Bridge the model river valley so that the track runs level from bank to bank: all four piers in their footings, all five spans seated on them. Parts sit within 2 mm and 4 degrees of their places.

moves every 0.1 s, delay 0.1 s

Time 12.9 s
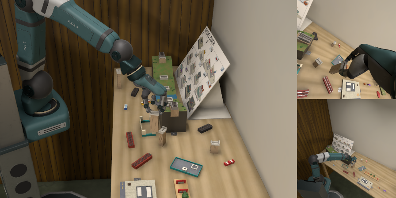C533 R506671494499600494595499468016t515525624i515568625m506545563e404586534

R475501480501508501500
R488501489
hold
hold
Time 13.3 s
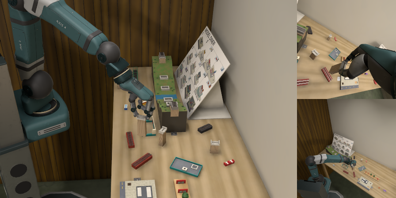C533 R497671488498600496592500460016t515525624i515568625m506545563e398586536

R500500498
hold
hold
R500500499
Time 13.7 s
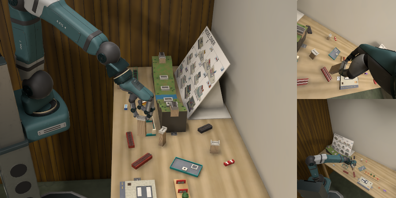C533 R497671488498600496592501460016t515525624i515568625m506545563e398586536

hold
R500500499
hold
hold
B500500501
